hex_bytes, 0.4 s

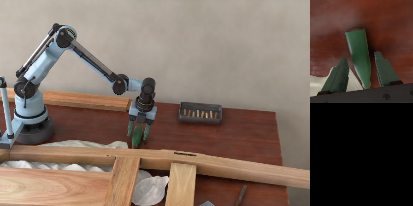R -38 1118 1584, -17 98 2, 98 18 -11, 50. Camera 1947, 1 53 85, 100 -2 0

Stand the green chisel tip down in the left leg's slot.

8087F686480080080077D
